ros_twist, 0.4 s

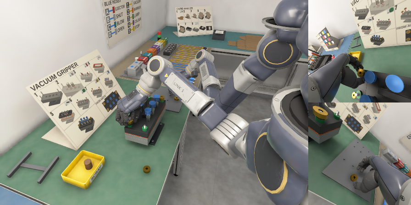R 430 -462 853, 0 0 -100, 99 11 0, 37, tips 15 21 124, 24 73 125, 6 72 125, -10 41 66, -21 39 59. L 500 -76 936, 0 0 -100, -75 -67 0, 21, tips 15 -28 124, 24 -64 126, 6 -63 125, -10 -40 66, -21 -39 59. Base. Camera 194 401 1411, 32 -75 -57, -92 -40 0

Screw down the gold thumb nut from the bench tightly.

right_twist: {linear: {x: 0.000, y: 0.000, z: 0.000}, angular: {x: 0.00, y: 0.00, z: 0.00}}
right_gripper: {position: 0.037}
right_thumb: {thumb_x: 0.000, thumb_y: 0.000, thumb_z: 0.000}
right_index: {index_x: 0.000, index_y: 0.000, index_z: 0.000}
right_middle: {middle_x: 0.000, middle_y: 0.000, middle_z: 0.000}
right_ring: {ring_x: 0.000, ring_y: 0.000, ring_z: 0.000}
right_little: {little_x: 0.000, little_y: 0.000, little_z: 0.000}
left_twist: {linear: {x: -0.001, y: 0.001, z: 0.000}, angular: {x: 0.00, y: 0.02, z: -1.94}}
left_gripper: {position: 0.004}
left_thumb: {thumb_x: 0.005, thumb_y: -0.030, thumb_z: -0.012}
left_index: {index_x: -0.002, index_y: 0.016, index_z: -0.006}
left_middle: {middle_x: -0.002, middle_y: 0.014, middle_z: -0.005}
left_ring: {ring_x: 0.000, ring_y: 0.000, ring_z: -0.011}
left_little: {little_x: 0.002, little_y: -0.002, little_z: -0.012}
cmd_vel: {linear: {x: 0.000, y: 0.000}, angular: {z: 0.000}}
